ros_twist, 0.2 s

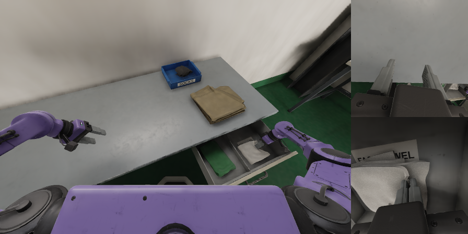R 392 -579 653, -13 20 -97, 36 -90 -24, 6. L 336 364 945, 20 -32 -93, 50 -78 38, 55. Base. Head 0 57. Camera 119 2 1453, 54 0 -84, 0 -100 0

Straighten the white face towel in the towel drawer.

right_twist: {linear: {x: 0.000, y: 0.000, z: 0.000}, angular: {x: 0.00, y: 0.00, z: 0.00}}
right_gripper: {position: 0.004}
left_twist: {linear: {x: 0.000, y: 0.000, z: 0.000}, angular: {x: 0.00, y: 0.00, z: 0.00}}
left_gripper: {position: 0.055}
cmd_vel: {linear: {x: 0.000, y: 0.000}, angular: {z: 0.00}}
head: {pan: 0.00, tilt: 0.00}
